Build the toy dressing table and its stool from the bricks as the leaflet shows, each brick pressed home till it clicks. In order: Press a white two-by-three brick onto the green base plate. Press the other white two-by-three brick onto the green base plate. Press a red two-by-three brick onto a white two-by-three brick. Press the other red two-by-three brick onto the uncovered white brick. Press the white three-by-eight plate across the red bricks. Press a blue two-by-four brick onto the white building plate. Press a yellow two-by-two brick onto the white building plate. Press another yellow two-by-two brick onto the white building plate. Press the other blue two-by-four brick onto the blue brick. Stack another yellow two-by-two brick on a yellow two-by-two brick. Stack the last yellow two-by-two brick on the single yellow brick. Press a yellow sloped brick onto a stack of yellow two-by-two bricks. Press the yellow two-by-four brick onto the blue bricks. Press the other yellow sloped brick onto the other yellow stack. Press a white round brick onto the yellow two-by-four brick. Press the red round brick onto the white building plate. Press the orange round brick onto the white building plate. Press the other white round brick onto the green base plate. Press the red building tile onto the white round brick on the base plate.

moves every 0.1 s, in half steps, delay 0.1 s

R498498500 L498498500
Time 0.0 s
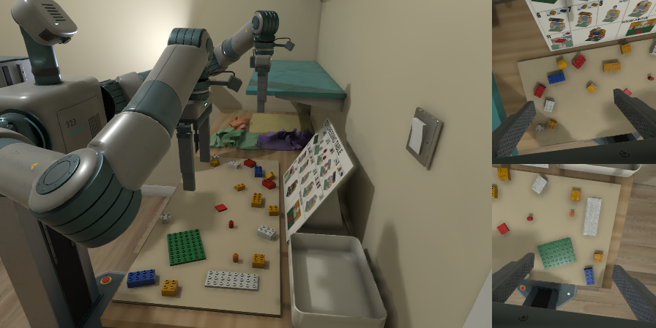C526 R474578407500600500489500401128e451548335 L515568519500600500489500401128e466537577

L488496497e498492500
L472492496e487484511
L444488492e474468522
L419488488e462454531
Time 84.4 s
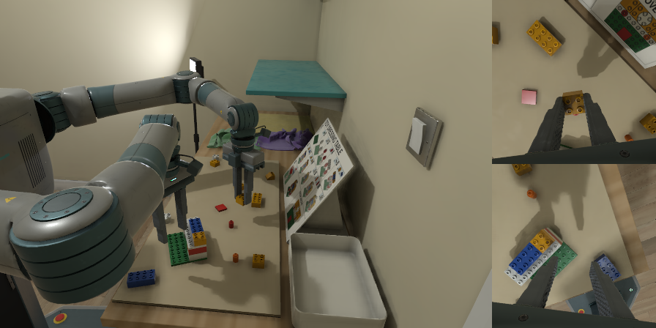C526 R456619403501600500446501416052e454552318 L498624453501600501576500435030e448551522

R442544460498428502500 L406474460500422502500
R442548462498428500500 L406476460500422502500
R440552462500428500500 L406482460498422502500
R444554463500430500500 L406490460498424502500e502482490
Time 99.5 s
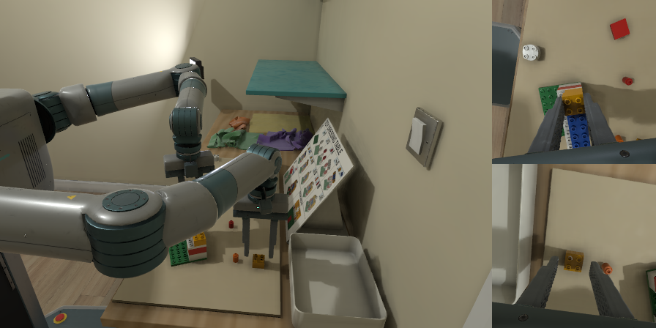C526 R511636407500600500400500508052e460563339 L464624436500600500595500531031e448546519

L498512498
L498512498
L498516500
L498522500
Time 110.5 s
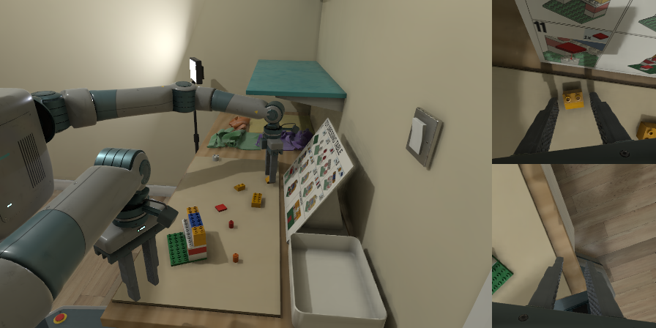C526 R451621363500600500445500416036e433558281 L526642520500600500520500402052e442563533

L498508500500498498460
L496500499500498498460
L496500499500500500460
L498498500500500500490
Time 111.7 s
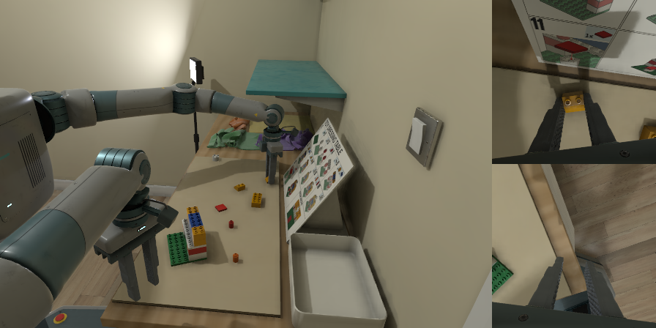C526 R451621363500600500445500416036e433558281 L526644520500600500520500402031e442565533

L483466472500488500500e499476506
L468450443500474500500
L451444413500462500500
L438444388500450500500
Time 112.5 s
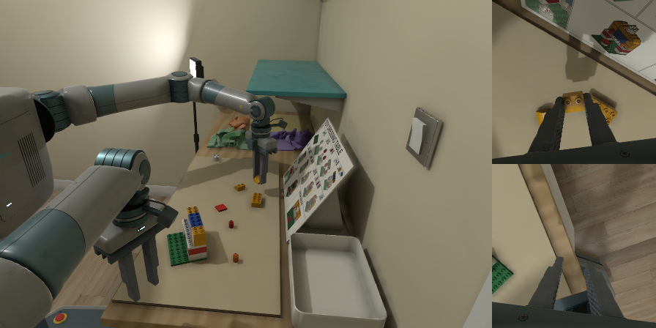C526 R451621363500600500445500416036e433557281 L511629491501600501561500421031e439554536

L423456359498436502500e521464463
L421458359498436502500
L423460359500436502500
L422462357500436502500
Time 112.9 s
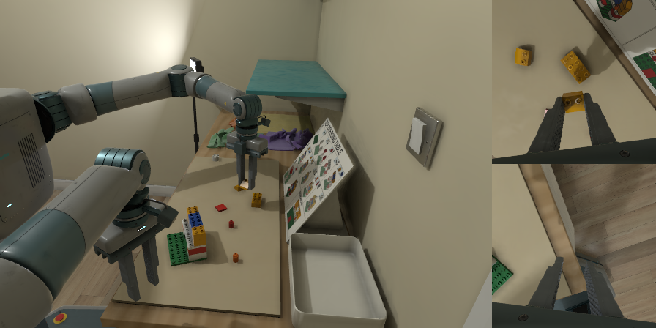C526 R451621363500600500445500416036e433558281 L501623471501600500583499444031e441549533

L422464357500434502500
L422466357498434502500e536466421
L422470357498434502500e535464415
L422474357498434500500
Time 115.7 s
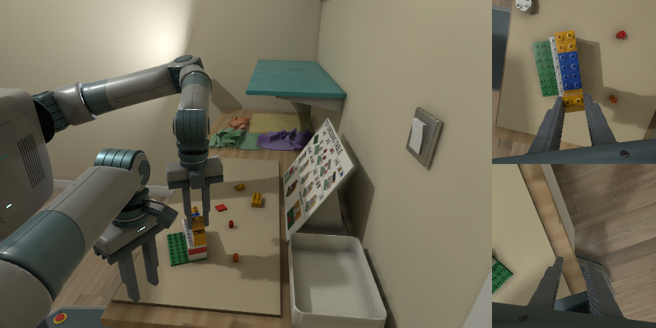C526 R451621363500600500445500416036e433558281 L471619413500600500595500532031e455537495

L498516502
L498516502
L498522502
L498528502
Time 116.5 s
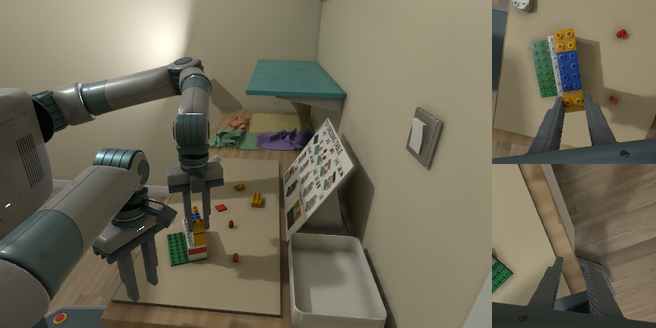C526 R451621363500600500445500416036e433558281 L471621413500600500595500532031e455538495

L497520504
L498514502
L498510502
L498506502
L496504501
hold
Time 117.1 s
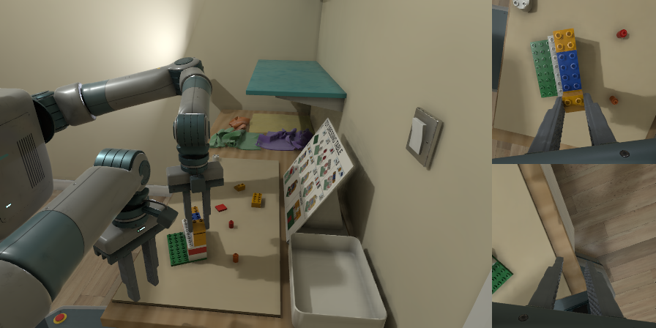C526 R451621363500600500445500416036e433558281 L471620413500600500595500532031e455538495

L495504503
hold
L497504504
hold
L499504504
hold
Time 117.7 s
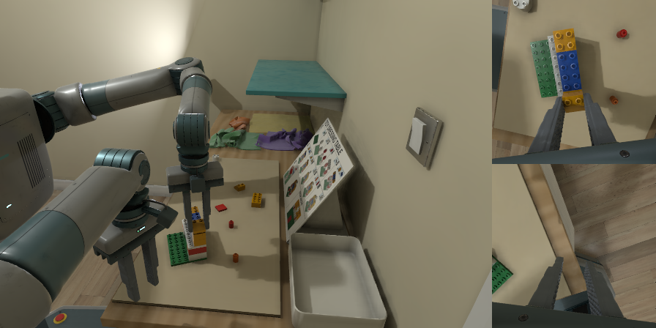C526 R451621363500600500445500416036e433558281 L471620413500600500595500532031e455538495

L502506502
hold
L500506500
L498504500
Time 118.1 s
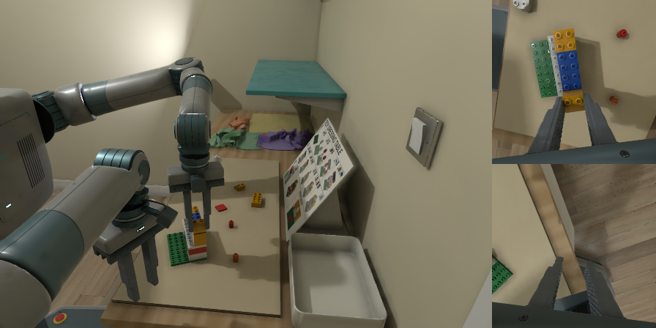C526 R451621363500600500445500416036e433558281 L472620413499600500595501532031e455539495

L498504498
L496506497
hold
L494504499
L494504501
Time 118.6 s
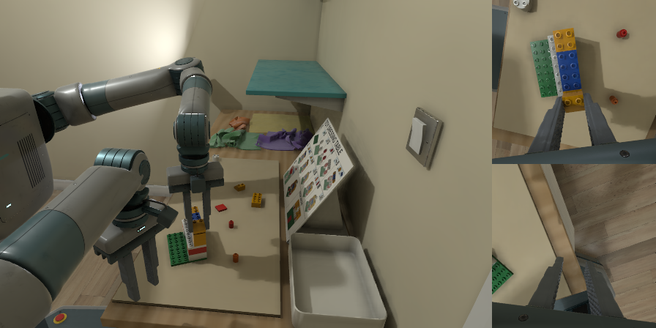C526 R451621363500600500445500416036e433558281 L472620413500600501595500532031e455538495

L491504502
hold
L493504505
L493504507
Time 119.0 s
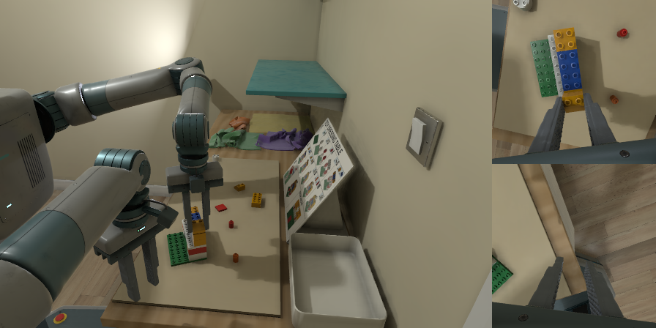C526 R451621363500600500445500416036e433558281 L471620413500600500595500532031e455538495

L492504509
L492506509
L494506509
L497506507
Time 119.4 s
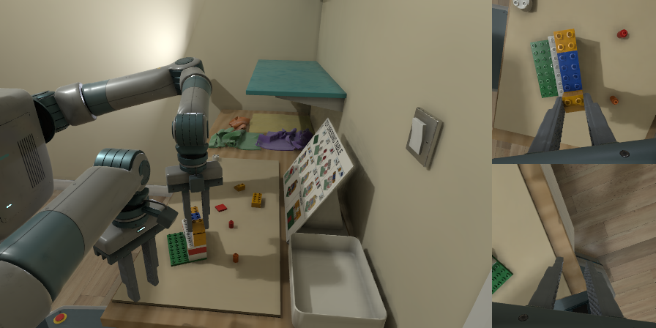C526 R451621363500600500445500416036e433558281 L471620413501600500595500532031e455538496

L501504506
L501506506
L503506507
L505506505
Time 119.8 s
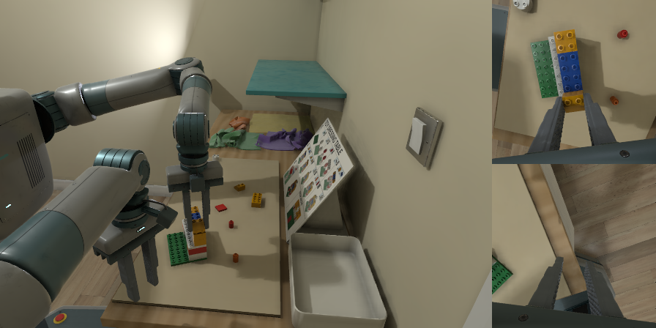C526 R451621363500600500445500416036e433558281 L471620413500600499595500532031e455539496

hold
L504506503
L502506500
L502504498
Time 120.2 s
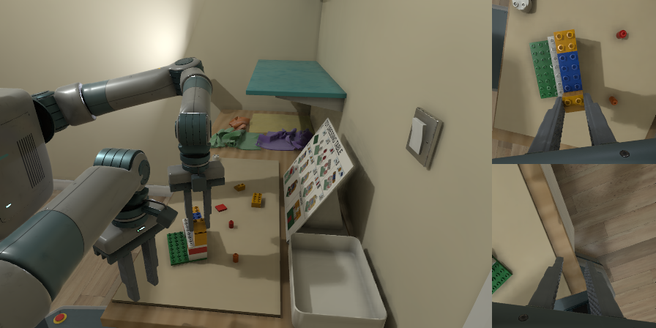C526 R451621363500600500445500416036e433558281 L472620414499600500595501532031e455539496

L500504498
L499504496
L498502500
L498504502
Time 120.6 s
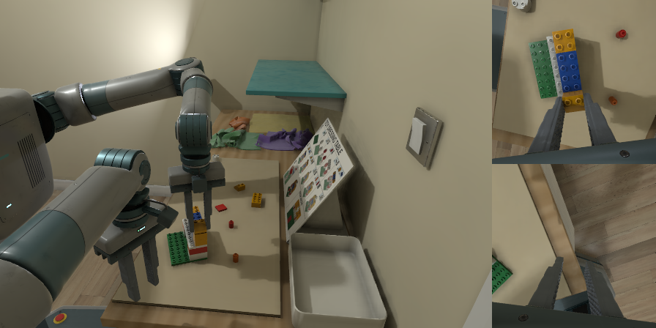C526 R451621363500600500445500416036e433558281 L472621413499600500595500532031e455539495

hold
L497506504500498500500
L498508502
hold
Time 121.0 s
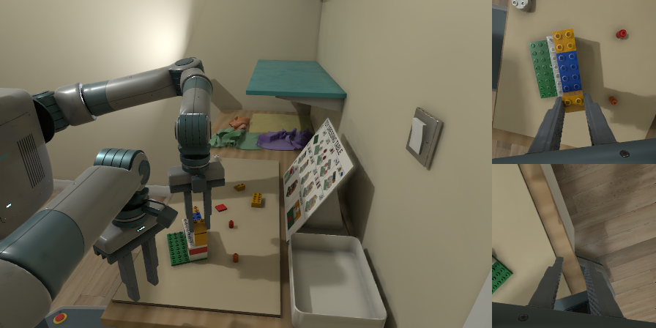C526 R451621363500600500445500416036e433558281 L472621413500600500595500532031e455539495

L498510502498498500500
L500510502
L500512502496500497500
L500510502496500497500
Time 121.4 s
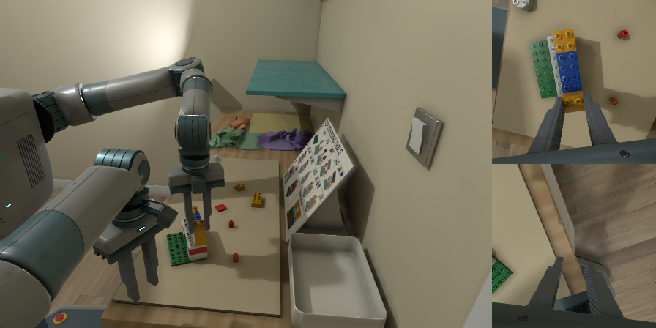C526 R451621363500600500445500416036e433558281 L472621413500600500594501533031e455539496

L498512500
L500514500496498499500
L500518500
L498520500
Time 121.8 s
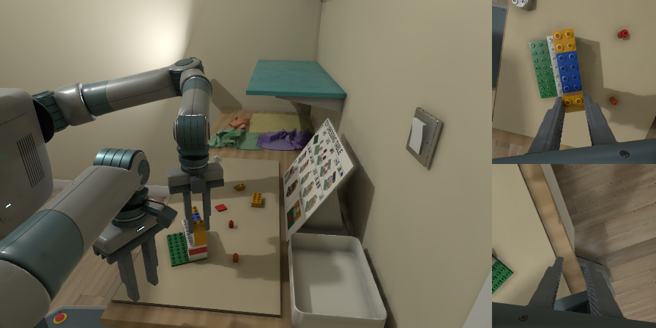C526 R451621363500600500445500416036e433558281 L472622413500600499594500533031e455539496

L498522500
L498524502498500500500
L498526502
L498528502
L498528502500502500500
L500500502500500500500
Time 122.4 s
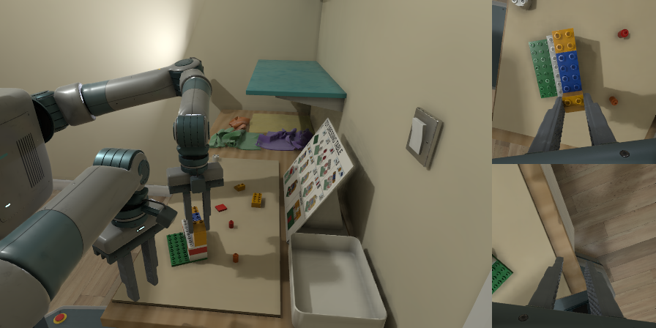C526 R451621363500600500445500416036e433558281 L472622413501600498594500533031e455540497

hold
hold
hold
hold
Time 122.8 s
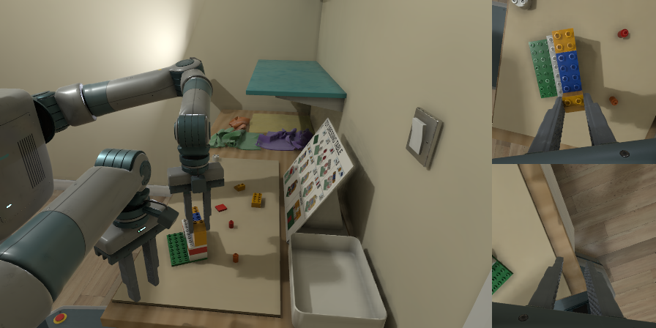C526 R451621363500600500445500416036e433558281 L472621413500600498594500533031e455540497

hold
hold
hold
L500500502500500500514
L500500502500500500513
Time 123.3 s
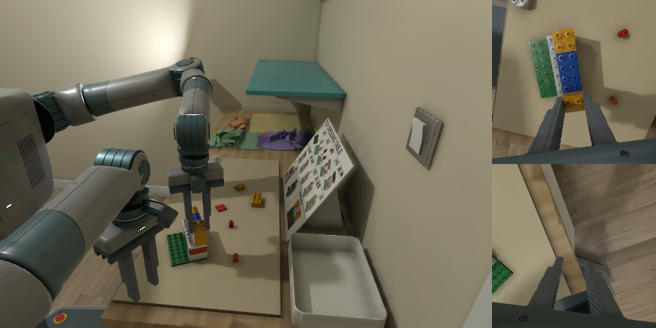C526 R451621363500600500445500416036e433558281 L472622413500600498594500533031e455540497

hold
hold
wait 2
L498496502
L498478502502500500500
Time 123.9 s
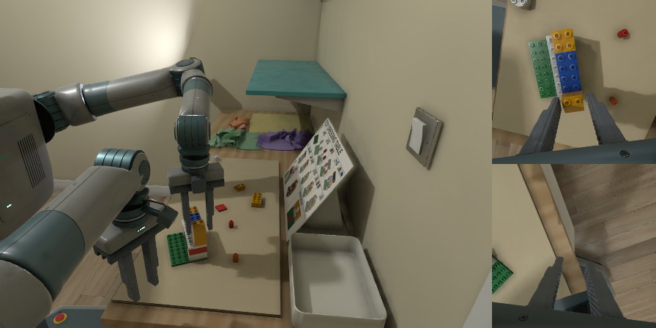C526 R451621363500600500445500416036e433558281 L472622413500600498594500533044e455540497

L499454504
L507422518502502498500
L519404538502506498500
L541420575502514500500
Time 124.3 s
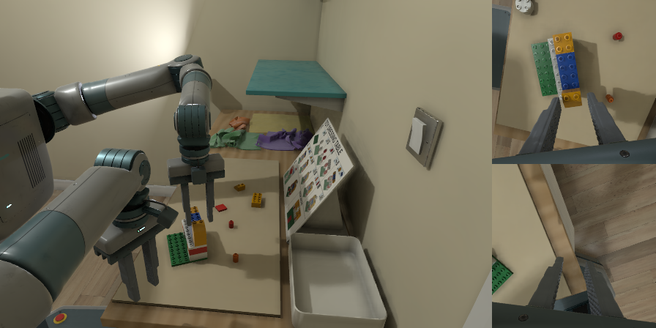C526 R451621363500600500445500416036e433558281 L473614415501600499595500532044e454536497

L562452610500520500508
L574494632500524502500e476522591
L581522642500526500500e477534589
L581542640500528500500e476542585
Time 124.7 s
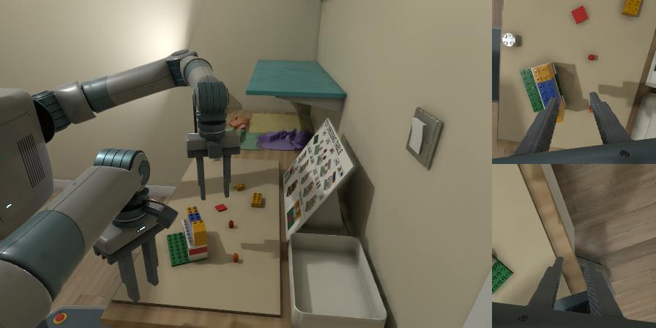C526 R451621363500600500445500416036e433558281 L484607435500600499598500520052e449535512

L579552639500528498500
L579556637502526498500
L578560637502526498500
L578564635502524498500
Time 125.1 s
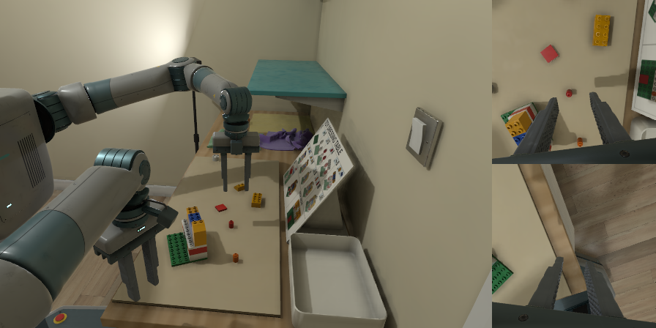C526 R451621363500600500445500416036e433558281 L498616457500600499600500504052e445543524

L574570632500524498500
L566574621500522498500
L556578600500520498500
L536572566
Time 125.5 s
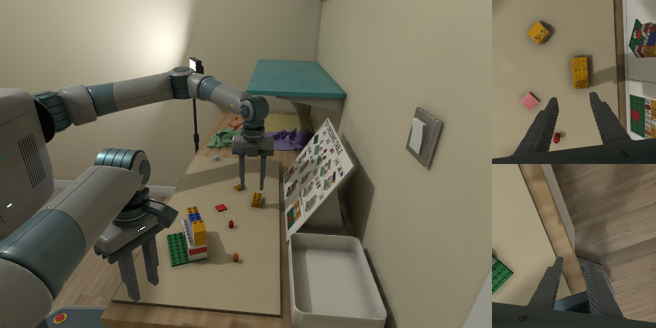C526 R451621363500600500445500416036e433558281 L508627476500600499600500492052e443550530

L518560534
L506536511
L500518502
hold
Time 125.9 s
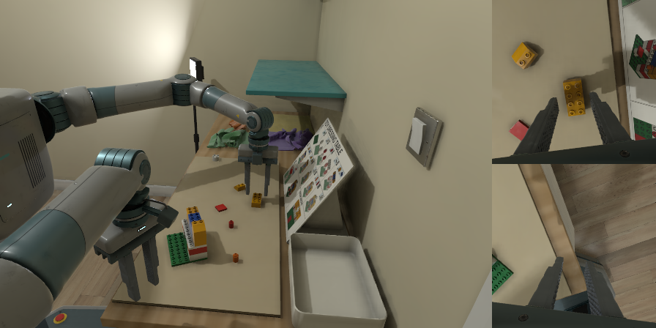C526 R451621363500600500445500416036e433558281 L512636482500600499599500488052e442556532

hold
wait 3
L498498498
hold
hold
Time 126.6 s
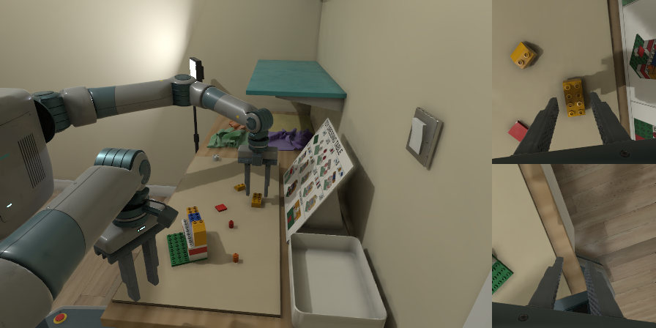C526 R451621363500600500445500416036e433558281 L512637482501600499599499488052e442557532

hold
L498516498502502500500
L498534498502502502500e509514485
L498542498
L498534500
